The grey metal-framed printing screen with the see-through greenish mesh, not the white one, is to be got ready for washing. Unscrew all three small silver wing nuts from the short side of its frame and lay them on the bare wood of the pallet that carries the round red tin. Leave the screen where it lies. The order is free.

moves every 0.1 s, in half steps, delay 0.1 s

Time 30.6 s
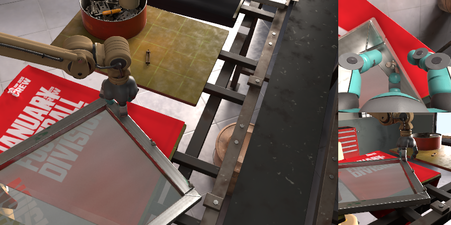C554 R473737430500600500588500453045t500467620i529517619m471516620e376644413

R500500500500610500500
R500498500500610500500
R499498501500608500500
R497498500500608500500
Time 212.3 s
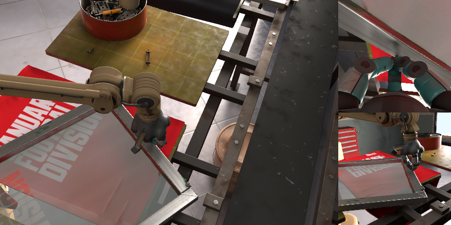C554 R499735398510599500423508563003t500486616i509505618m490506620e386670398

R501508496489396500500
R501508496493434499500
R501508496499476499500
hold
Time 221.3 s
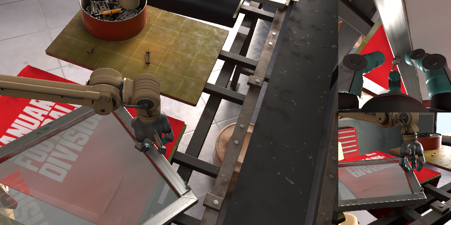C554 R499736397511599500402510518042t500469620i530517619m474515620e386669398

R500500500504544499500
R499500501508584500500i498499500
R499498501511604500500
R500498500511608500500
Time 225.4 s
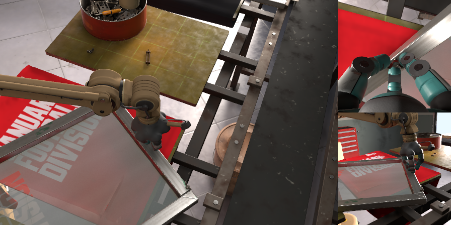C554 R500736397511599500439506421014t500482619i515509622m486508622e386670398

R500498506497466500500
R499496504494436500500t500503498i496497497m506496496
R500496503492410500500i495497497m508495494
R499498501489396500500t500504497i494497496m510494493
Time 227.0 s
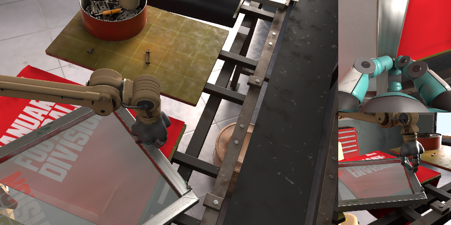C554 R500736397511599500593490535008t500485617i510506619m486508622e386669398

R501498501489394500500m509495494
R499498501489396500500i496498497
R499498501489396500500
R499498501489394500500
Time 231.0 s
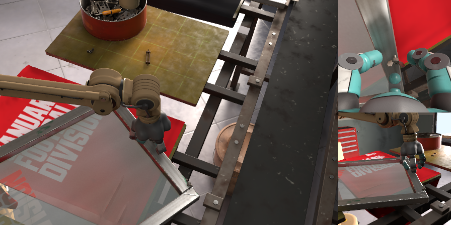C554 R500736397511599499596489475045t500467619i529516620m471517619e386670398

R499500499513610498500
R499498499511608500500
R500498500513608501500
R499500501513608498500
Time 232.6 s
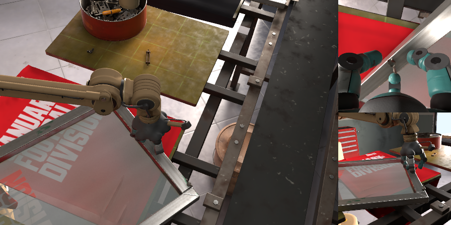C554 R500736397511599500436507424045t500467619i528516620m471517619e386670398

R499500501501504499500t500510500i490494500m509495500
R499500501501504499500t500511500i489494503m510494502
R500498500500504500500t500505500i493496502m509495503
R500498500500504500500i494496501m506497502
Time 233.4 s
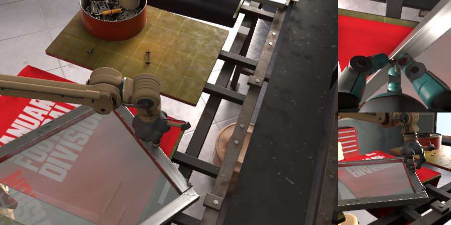C554 R500736398511599500431507428015t500479619i513507622m484509622e386670398

R500498497500490500500i497498497m504497496
R499498496496470499500t500503498i497498496
R499498496493438499500i497498497
R499498499492410500500
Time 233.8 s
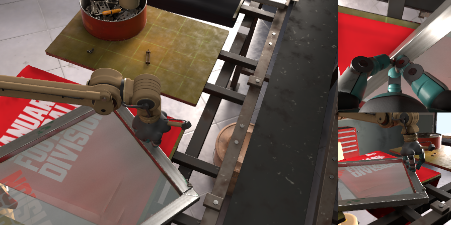C554 R500736398511599500443506418013t500481618i512507621m484509620e386669398

R499496499489396500500t500504498i493496494m507496495
R499496499487392499500t500504498i491494493m508495494
R499496499489392500500i490494493
R499496499487392502500i490494493
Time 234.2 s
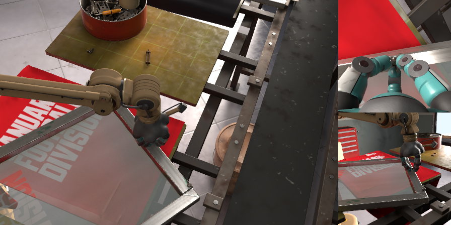C554 R500736397511599500514498401011t500484617i512507620m485509620e386669398

R500496500487392502500
R499496501489392500500i490494492
R497496500489392500500m508496495
R497496500487392499500i489494492m508497495
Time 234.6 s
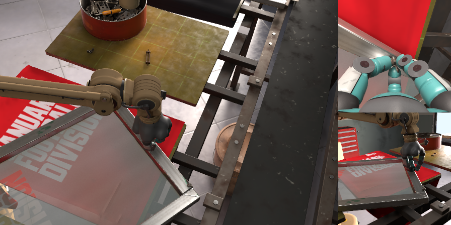C554 R500736397511599500580491441010t500484617i512507621m485509619e386670398

R497496500487392499500m507497495
R497496500489392500500m508497495
R499496499487392502500i488494491m508497495
R499496499486392500500t500501500i487493491m507498496
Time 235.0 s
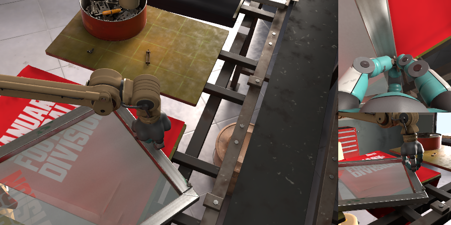C554 R500736397511599501598489517010t500485616i513507621m485508619e386670398

R497496500487392499500i488494491m507498496
R497496500489392500500i488494491m507498496
R497498497489392500500i488494490m508498495
R497498497487392499500i488494491m508498495
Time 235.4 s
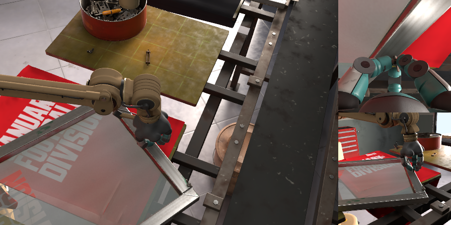C554 R500736398511599500557493582011t500485617i513507621m485509620e386670398

R496496499487392499500i488494491m508499495
R497498500486392500500t501501499i488494491m508499495
R499498499486392500500t501501499i487494491m508499496
R499496499489392500500t501501499i487494491m507500496
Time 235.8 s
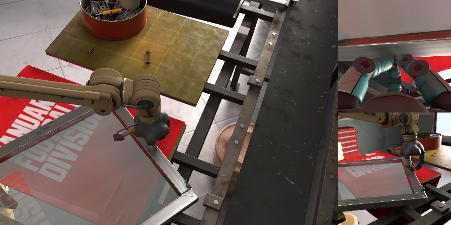C554 R500736398511599500481502598011t500484617i513508621m486508619e386670398

R499496499489392500500t501501499i487494491m507500497
R500498497487392499500t501502499i486494490m507500497
R500498497487392499500t501502499i487494490m507500497
R499498499489398500500t501502499i486493490m506500497
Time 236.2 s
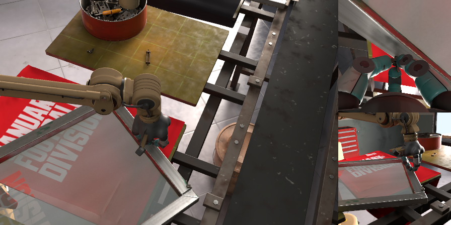C554 R500736397511599500417509555011t500483618i513507621m486508619e386670398

R499498499493434499500t501502498i486493489m506501496
R500498500499472499500t501502498i487493490m506501497
Rt501501499i489495492m504501498
R500498500500500500500t501500500i491496494m503501499
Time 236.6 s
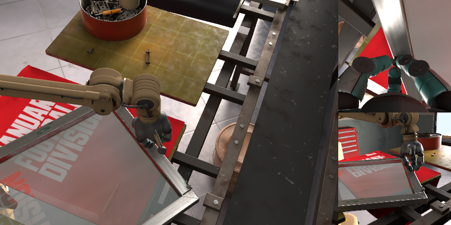C554 R500736397511599500402511517011t500483617i513507621m486508619e386670398

Rt501500500i493497495m502501499
Ri497499499m501500500
Ri500500499m500500499
Rt500499500i502501498m499500499
Ri501501497m499501499
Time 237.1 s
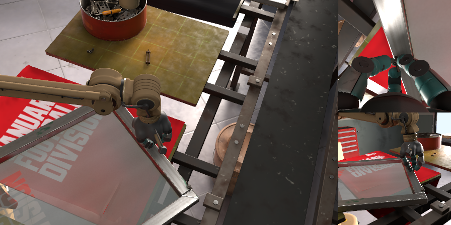C554 R500736397511599500402511518013t500483618i514508621m485509619e386670398

Rt500498500i501501497m498501499
R499496499500504500500t500497500i503502498m497502500
R499496499503540500500t500491500i508504499m493504500
R500498500508582500500t500488501i511506501m490506501
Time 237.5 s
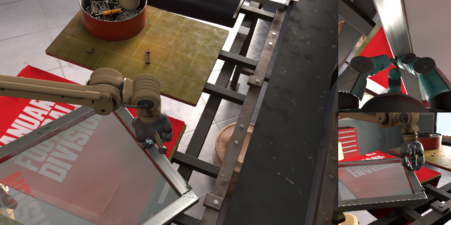C554 R500735397511599500403511522018t500480618i516509618m483510618e386670398

R500500500511604500500t500486502i511506502m490506501
R500500500511608500500t500491502
R497500500511610500500t500496501i505503501
R499498501511610500500
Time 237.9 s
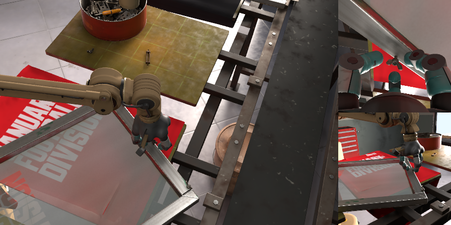C554 R500736397511599500444506583042t500467619i526515619m474515619e386670398

R500498500511608500500t500501500i502501500
R500500500511608500500
R499500499513608498500
R499498499513608498500
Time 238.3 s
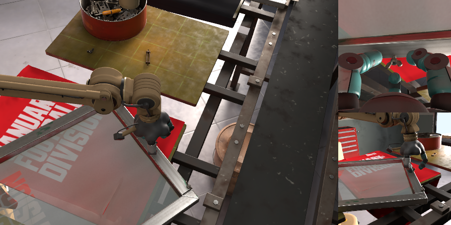C554 R500736397511599499521499598044t500467619i528516619m472516619e386669398

R499498499511608500500
R500498500511610500500
R500500500513610498500
R500500500513608498500
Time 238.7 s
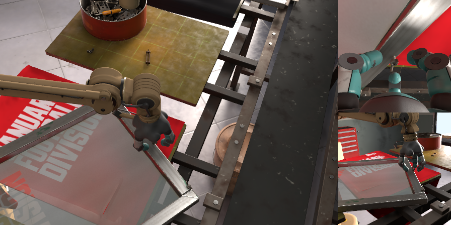C554 R500735397511599499585491553044t500468619i528516619m472516619e386669398

R500498500511608500500
R499498501513610501500
R497500500513608498500
R499498499513608498500
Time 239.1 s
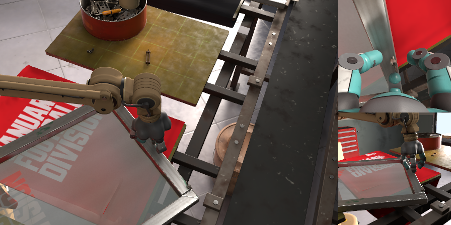C554 R500736398510599499598490485044t500468619i528516619m472516619e386670398

R500498500513608498500
R500500500511610500500
R500500500511610500500
R499498499511608500500
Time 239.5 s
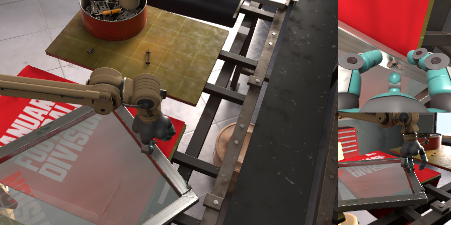C554 R500736397511599499549494413044t500468619i528516619m472516619e386670398

R499498499513608498500
R500500500513608498500
R499500501511610500500
R499498501511604500500
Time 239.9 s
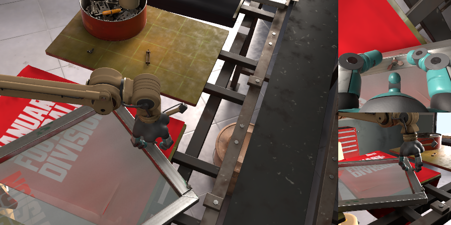C554 R500736397511599500481502402044t500468619i528516619m472516619e386670398

R500498500507568498500
R499498499503528500500
hold
R500500500
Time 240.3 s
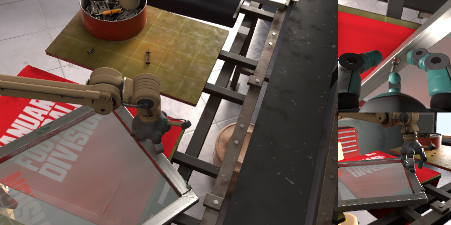C554 R500735397511599500435507424044t500468619i528516619m472516619e386670398

hold
Rt500501500i499499500m501500500
R500498500500502500500t500505500i496498500m504498500
R500498500500504500500t500508500i493496500m507496500
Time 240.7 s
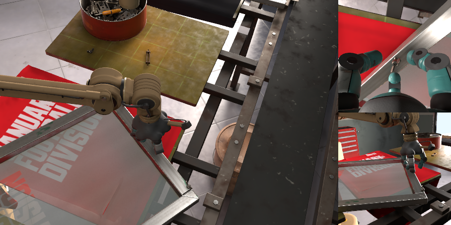C554 R500736397511599500435506424043t500468619i528516619m472516619e386671398

R499500501501504499500t500511500i491495500m509495500
R497500500501506499500t500511500i489494503m510494503
R499498499500506500500t500505500i492496503m507496503
R500498500500506500500t500504500m506497502
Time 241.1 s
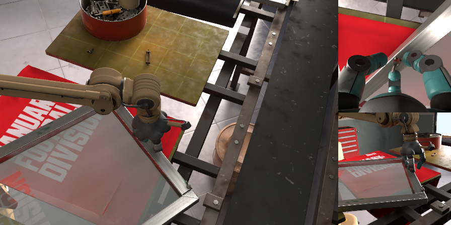C554 R500736397511599500433507427025t500479620i521512623m480512622e386670398

R500500500503506500500t500502499i494497498m506497498
R500500500503506500500t500504498i491495495m508495495
R500500500500506500500t500501500i497498499m503499499
R500498500500500500500i496498498m505497498
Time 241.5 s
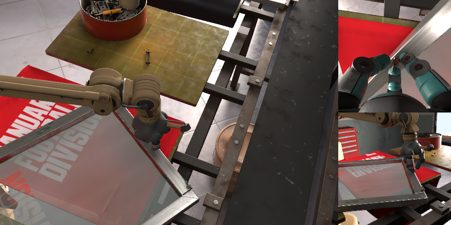C554 R500736397511599500429508430016t500482619i516509623m484510623e386670398

R500498503496462499500m506497498
R501498501492418500500m507496497
R500498503489394500500m504497497
R500500503489388500500i497498498
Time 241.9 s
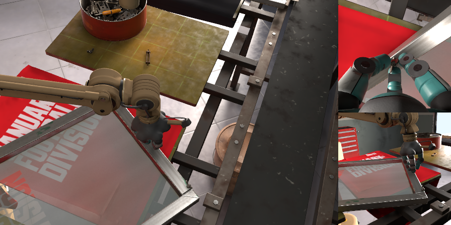C554 R500736397511599500460504408013t500482620i515509622m486508622e386670398

R499498501487388499500i497498498
R500498500487388499500m499500500
R500498500489388500500i497498497m498501500
R500498500489388500500i496498497m497502501
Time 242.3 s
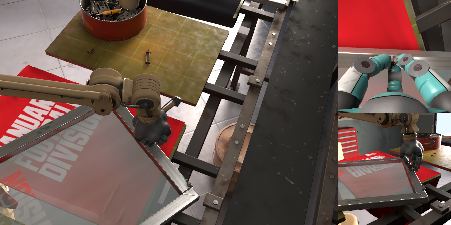C554 R500736397511599500540495408010t500482620i514508621m489506621e386670398

R499498501487388499500i495497496
R497498500487390499500i494497496m496502502
R497498500487390502500i493496495m495503502
R499498499487388502500i491495494m495503502
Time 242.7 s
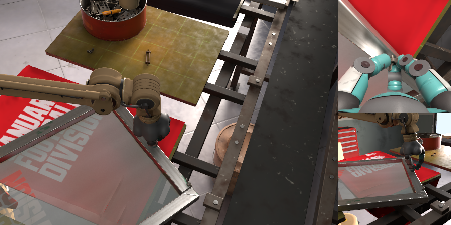C554 R500736398511599500594489467009t500481620i512507620m489507621e386670398

R499498499487388499500t500501499i490494493m495503502
R497498497487388499500i489494492m497502501
R497498497487388502500t500502499
R499498499487388502500m498501501
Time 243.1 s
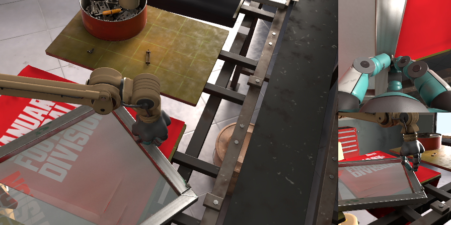C554 R500735397511599500588490547008t500481620i508505618m488507621e386670398

R500500500489390500500
R499498499487390499500t500503498
R499498499487388499500t500504498
R500500500489388500500i493496494
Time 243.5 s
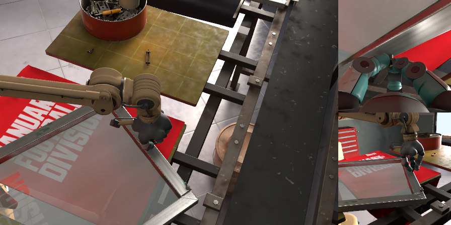C554 R500735397511599500526497597007t500480620i507504617m487507622e385669398

R500498500489388500500t500505498
R500498500487388499500
R499500501487388499500t500506497
R500500503487388499500
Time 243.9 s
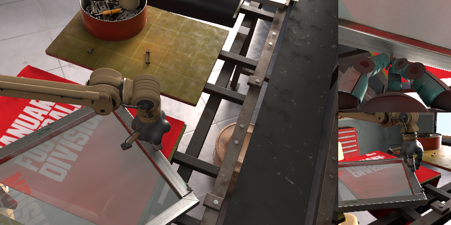C554 R500735397511599500447506584006t500480621i505503615m487508622e385669398

R501500501489390500500
R501500501489394500500
R501500501492428500500
Rt500503498
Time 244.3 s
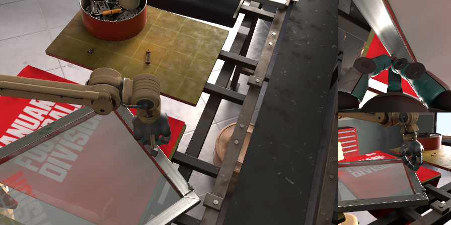C554 R500735397511599500405510530004t500483619i505503615m487508622e386669398

hold
R500500500500500500500t500502499
Rt500501499
Rt500501500
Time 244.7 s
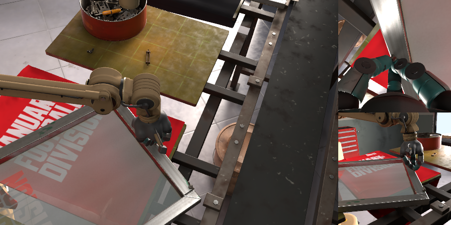C554 R500735397511599500402511517004t500484618i505503615m487508622e386669398

Rt500498500i496497497m498501500
R500502503t500494500i503502502m492505499
Rt500489500i508504503m489506499
Rt500484500i515509504m487508499
Rt500487501i517510503m487507498
R500502500t500492501i521512503
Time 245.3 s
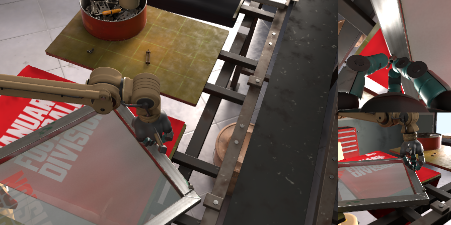C554 R500735398511599500402511517023t500472618i511506617m478512621e386670398

R500500500501504501500t500497501
R500500500506540500500
R500500500508582500500i505503501
R499498499511604500500
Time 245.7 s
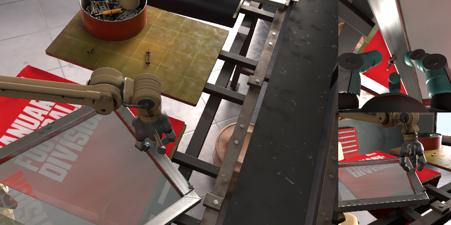C554 R500736398511599500407510536044t500467619i527516619m472516619e386670398

R497498500511608500500
R499500499511610500500
R500500500511610500500
R500498500513608501500
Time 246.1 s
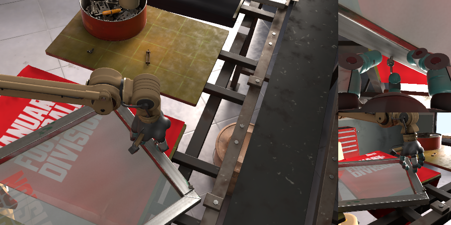C554 R500736397511599500462504592045t500467619i528516620m472516619e386670398

R500498500513608501500
R500500500511610500500
R499500501511610500500
R499498501511608500500
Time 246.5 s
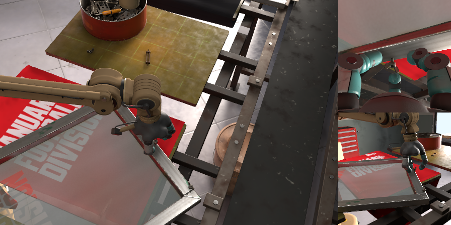C554 R500736398511599500539496592045t500467619i528516620m472516619e386670398

R499498499513608501500
R499500499513608501500
R500500500511610500500
R500498500511610500500
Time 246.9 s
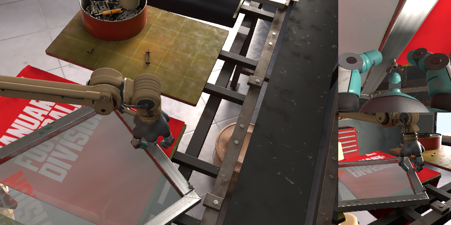C554 R500736397510599500593490535045t500467619i528516620m472516619e386670398

R500498500511608500500
R499500499511608500500
R500500500511610500500
R500498500513608498500
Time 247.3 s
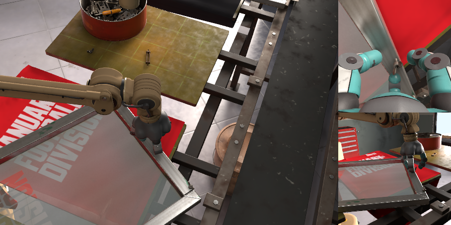C554 R500736397510599500594490466045t500467619i528516620m472516619e386671398

R500498500513608498500
R499498499511608500500
R497498500513610501500
R499500501513610501500
